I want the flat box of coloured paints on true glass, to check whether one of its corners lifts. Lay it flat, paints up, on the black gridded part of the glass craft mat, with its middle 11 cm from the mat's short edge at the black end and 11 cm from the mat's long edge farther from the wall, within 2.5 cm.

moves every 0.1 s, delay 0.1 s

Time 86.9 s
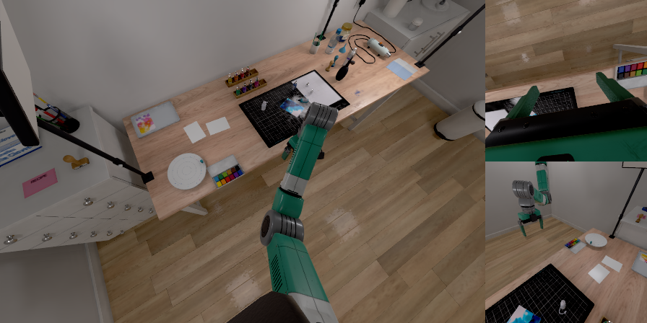C569 R557656316500600500414500449110e529625240

hold
R495501499500503500500
R486504498500507500500
R474508496500514500500
R464510494500521500500
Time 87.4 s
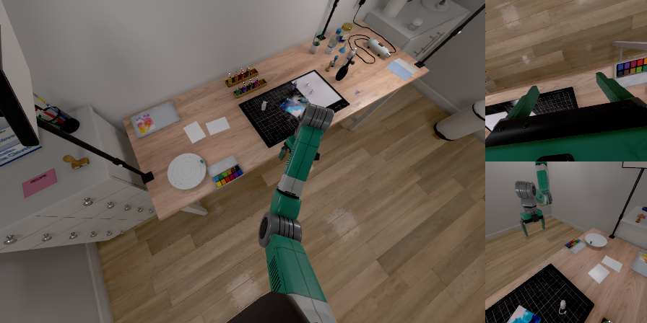C569 R551657316500600500409500459110e526627238

R456512492500526500500
R451513491500528500500
R450514491500528500500
R450514492500527501500
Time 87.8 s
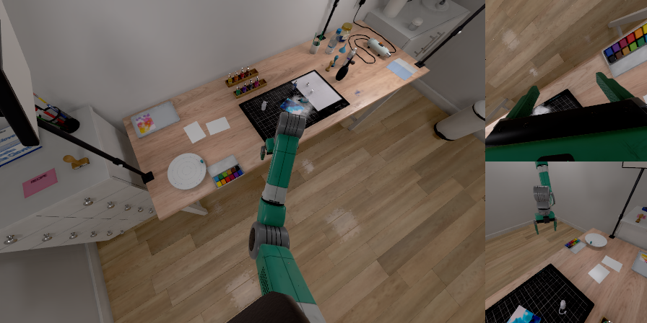C569 R532663312501600500400501497110e517631231

R450514492500528501500
R451514491500528501500
R451514491500528500500
R450513492500528500500
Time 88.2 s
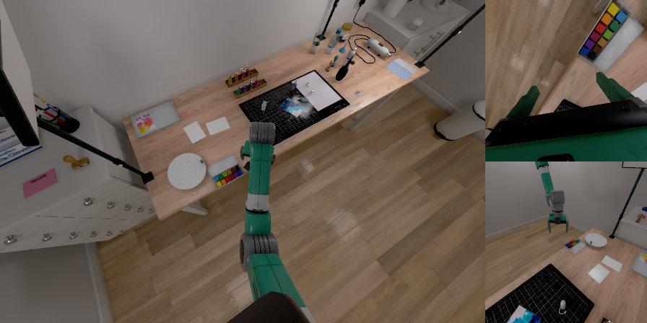C569 R514668309500600500405500532110e512632226

R450513492500527501500e481500490
R452513492500528501500
R457512492500528500500
R464509494500527500500
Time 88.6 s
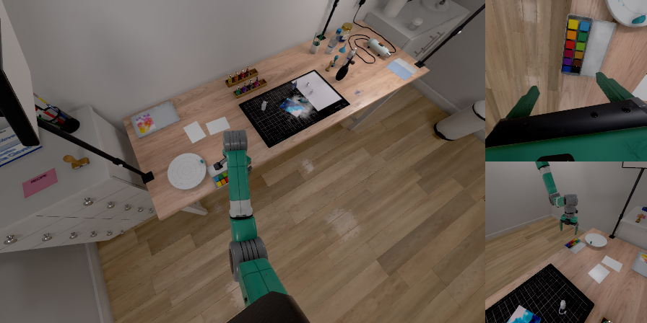C569 R493673306500600500426500567110e505632222

R473507495500523501500
R482505497501516501500
R490503498501509500500
R496501499500504500500
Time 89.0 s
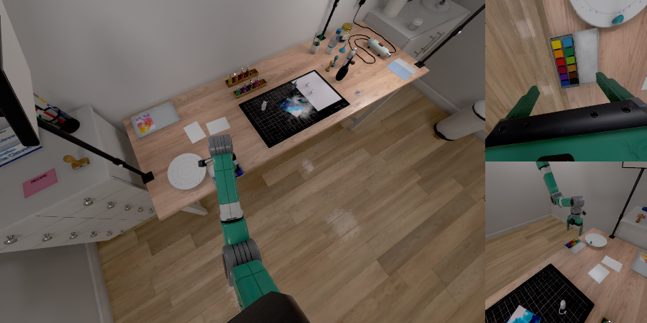C569 R483676304500600500449500586110e500632220

hold
hold
hold
R501503500
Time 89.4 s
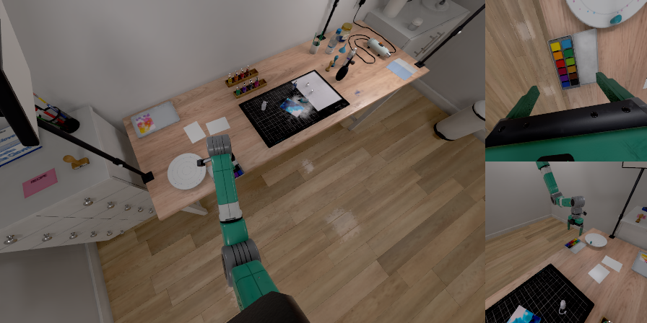C569 R482676304500600500450500587110e500632220

R501510500e500509500
R500518500e500518500
R499524500e500523500
R500526500e500522500
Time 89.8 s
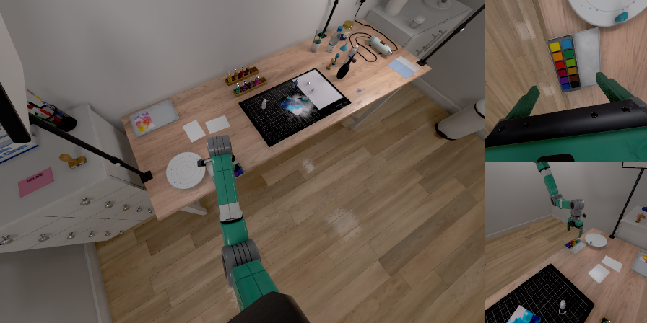C569 R482677304500600500450500587110e500632220

R500525500e500522500
R500521500e500522500
R500515500e499521501
R500508500e499514501
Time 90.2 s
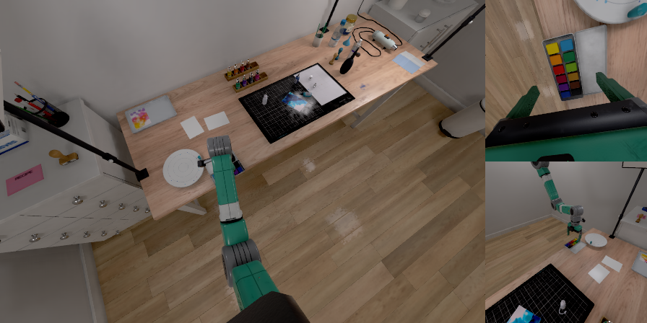C569 R483677304500600500450500587110e500632220

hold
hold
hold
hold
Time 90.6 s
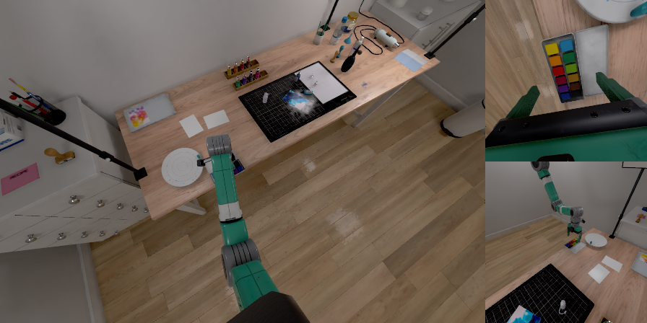C569 R482676304500600500450500587110e500632220

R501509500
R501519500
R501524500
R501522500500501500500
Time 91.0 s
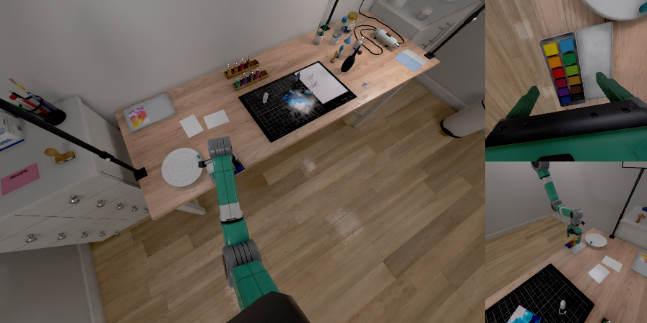C569 R483681304500600500450500587110e500632220

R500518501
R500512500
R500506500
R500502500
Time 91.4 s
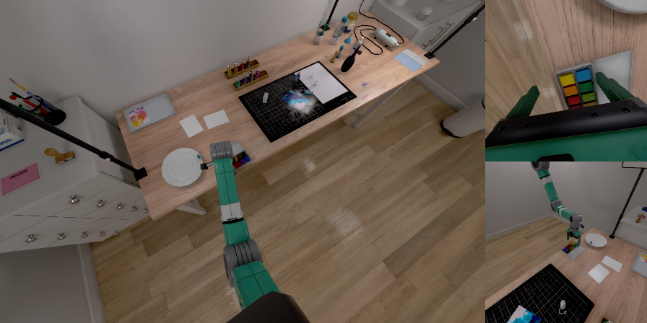C569 R483688304500600500451500587110e501632220

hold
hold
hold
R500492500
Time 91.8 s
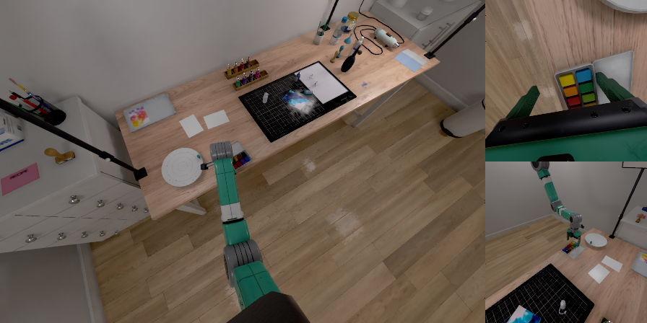C569 R483688304500600500451500587110e501632219

R501484502
R507481510500499500500
R515482519500498500500
R519487523500497500500
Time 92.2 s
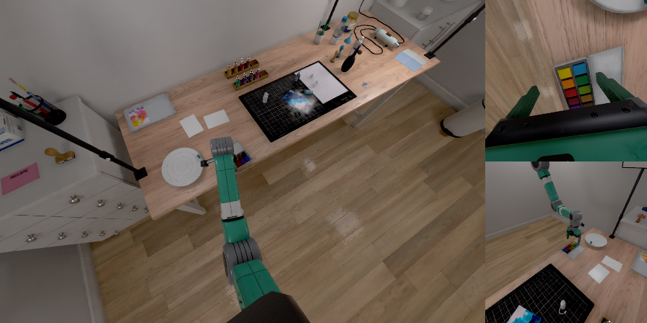C569 R485682307500600500450500587110e500632221

R517493522500497500500
R513498517500497500500
R509499512
R505499506500499500500
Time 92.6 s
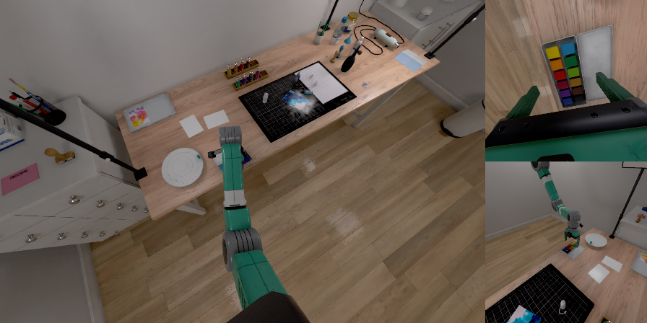C569 R491679315500600500446500584110e500628228

hold
hold
hold
hold
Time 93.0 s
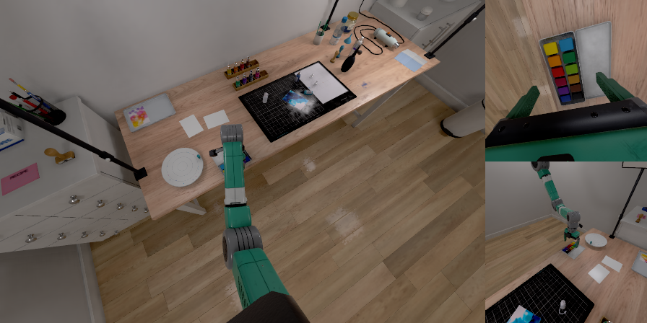C569 R492679316500600500446500584110e500627230

R500507499
R500515499
R500518499
R500517500
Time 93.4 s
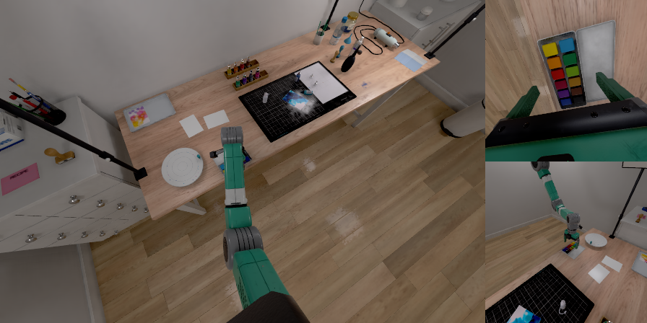C569 R492683316500600500446500584110e501627230

R500513500
R500509500
hold
R500501500
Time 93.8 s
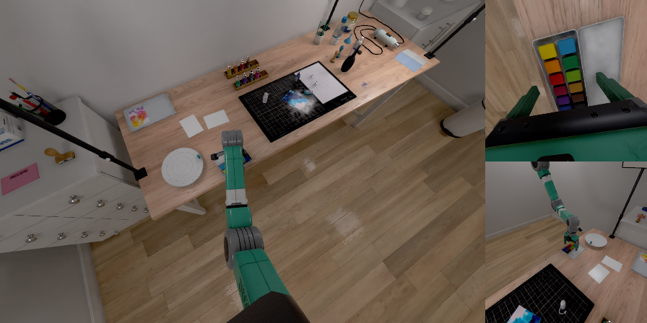C569 R492688316500600500446500584110e501627230

hold
hold
R500500500500500500460
R500500500500500500460
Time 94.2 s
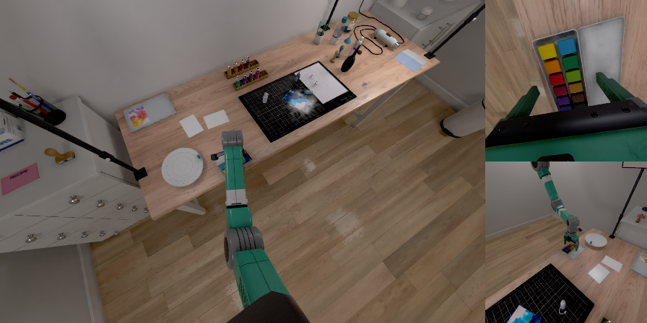C569 R492688316500600500446500584097e501628230

R500500500500500500460
R500500500500500500460
R500500500500500500490
R500500500500500500490
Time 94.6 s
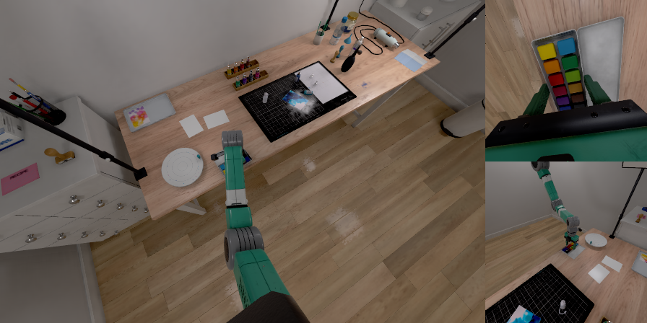C569 R492688316500600500446500584067e501628230

R500497500500500500490
R500492500
R500484503
R499478507
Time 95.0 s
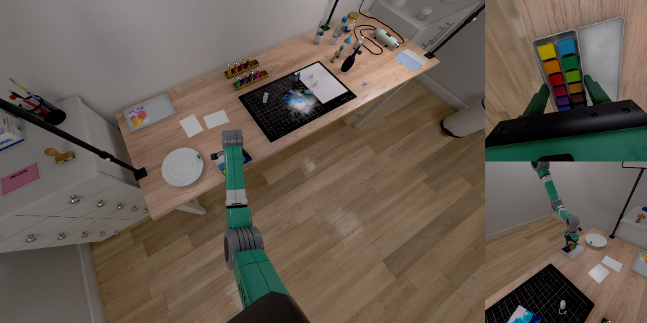C569 R492686315500600500446500584067e501628229

R498478514
R496483522500501500500
R496489524
R497494520
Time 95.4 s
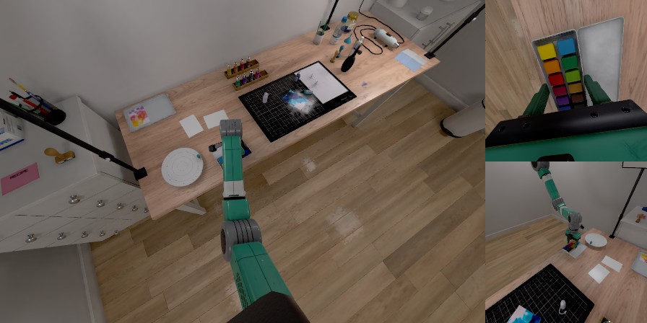C569 R491678323500600499447500585067e499622237

R499499512501501500500
hold
hold
R500499500
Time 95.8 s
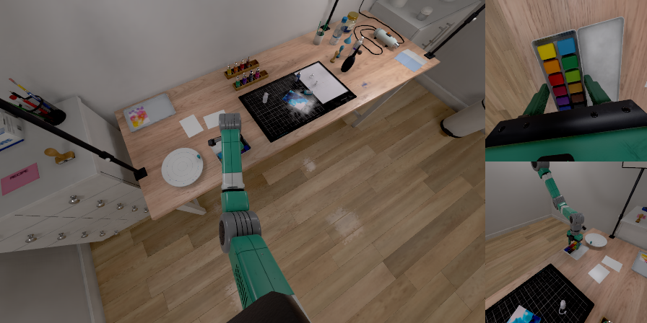C569 R490678326500600500447500585067e499619240

hold
hold
B500494500
B500483500
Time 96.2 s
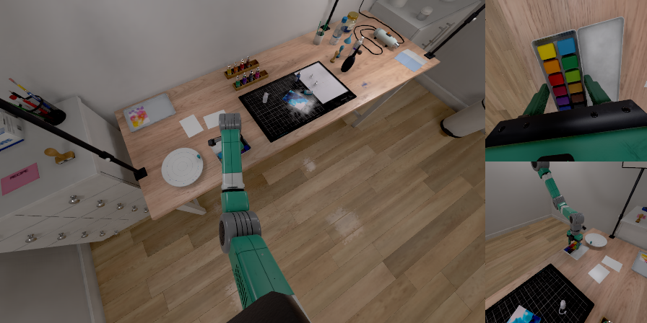C569 R490678326500600500447500585067e498619240

B499471500
B499461500
B500451500
B500444500
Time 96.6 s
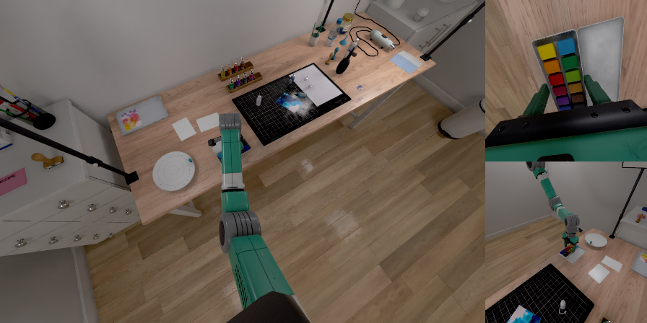C569 R490678326500600500447500585067e496619239

B499439501
B499436501
B499435500
B499437500
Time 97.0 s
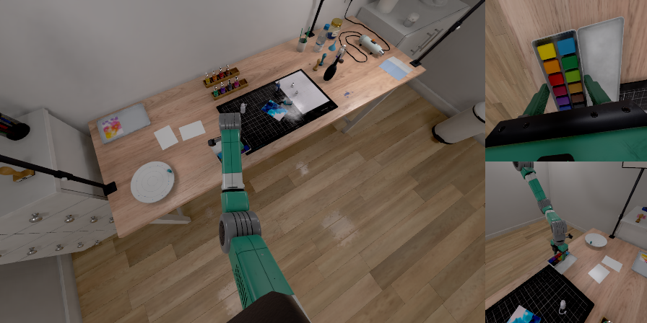C569 R491678326500600500447500585067e495619238

B499441500
B499446500
B499454500
B499463500
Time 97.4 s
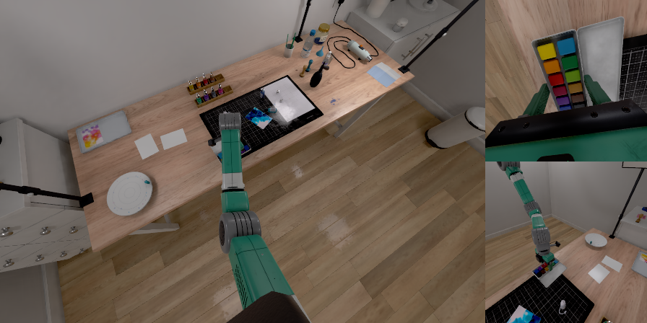C569 R491678327500600500447500585067e498619240

B500475500
B500486501
hold
hold
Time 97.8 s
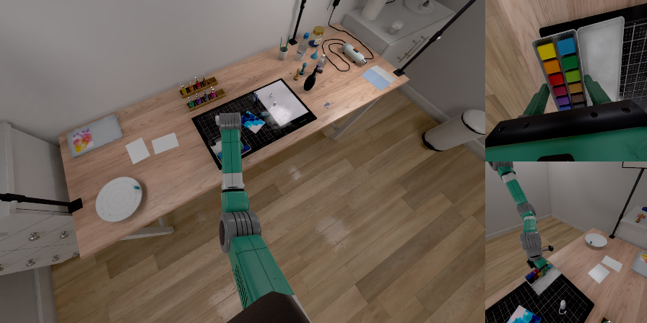C569 R491678327500600500447500585067e498619240

hold
hold
hold
hold
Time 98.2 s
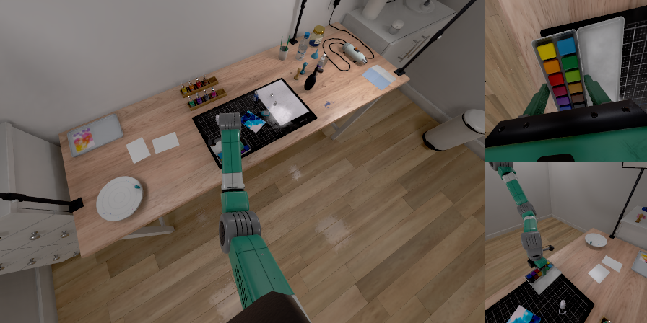C569 R490678326500600500447500585067e499619240

R498499510
R496500520500501500500
R495504527500502500500
R495510526500502500500
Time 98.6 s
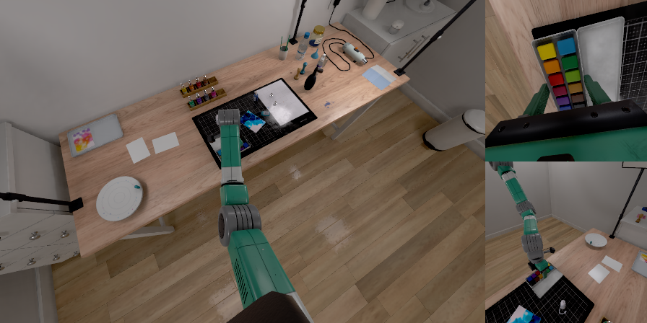C569 R489678332500600500448500586067e498616244

R497515518501502500500
R498517510
R499515502
R499511501
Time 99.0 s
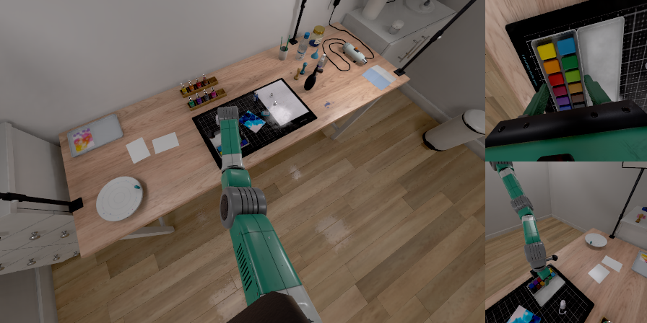C569 R488685338500600500450500587067e501606255

R500505501
hold
hold
R500501500500500500540
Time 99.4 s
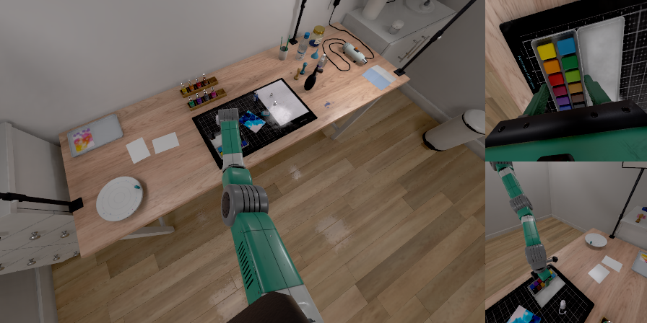C569 R488687338500600500450500587067e502605256

R500501500500500500540
R500501500500500500540
R500500500500500500520
hold
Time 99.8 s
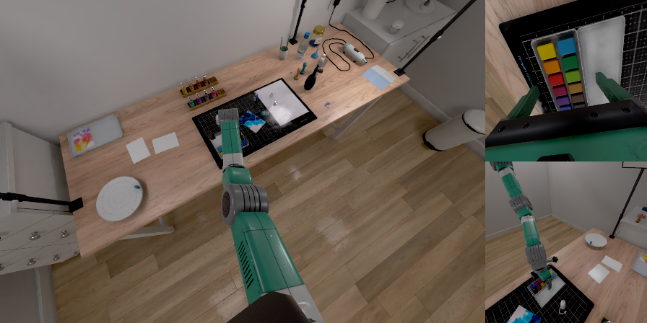C569 R488687338500600500450500587110e502604256

hold
R500498500
R500491500
R499481500
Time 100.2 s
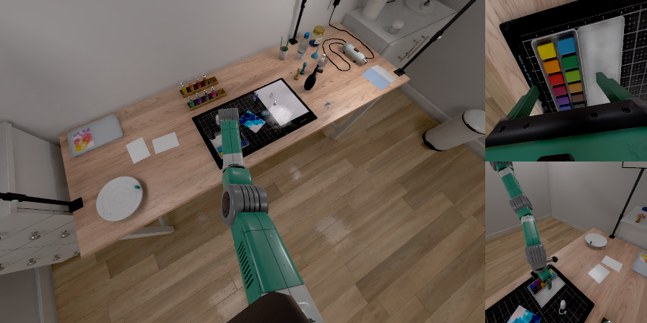C569 R488686338500600500450500587110e502605256

R499468500
R500459500
R500455500
R500457500
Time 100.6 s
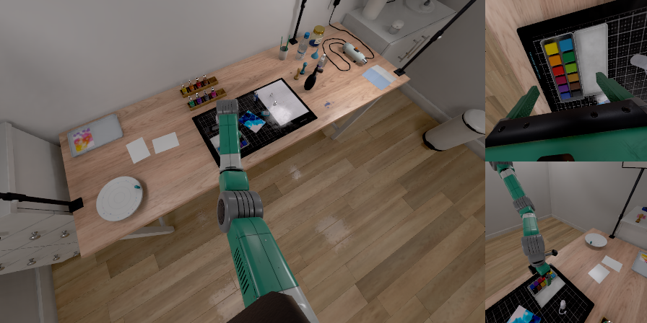C569 R488672338500600500450500587110e499607253

R500467500
R501478500
R500489500
hold
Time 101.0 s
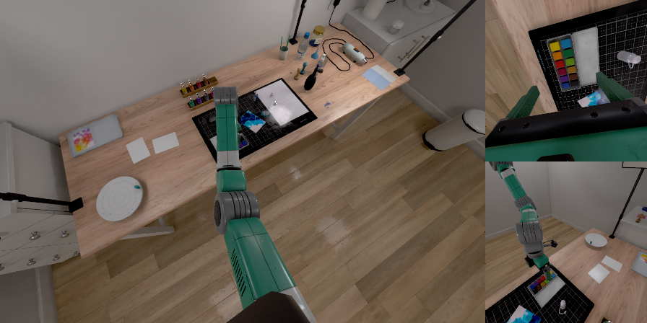C569 R488660338500600500450500587110e497607252

R500500500
hold
hold
hold
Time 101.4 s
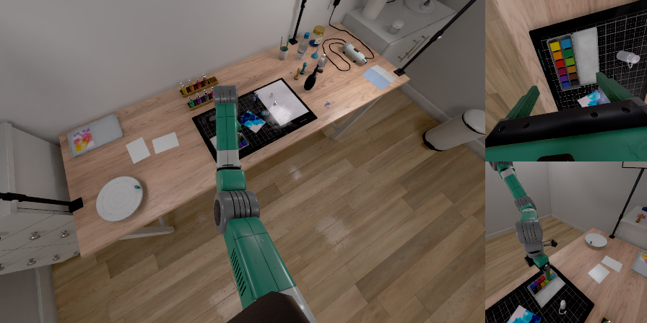C569 R488659338500600500450500587110e497606252

hold
hold
hold
hold
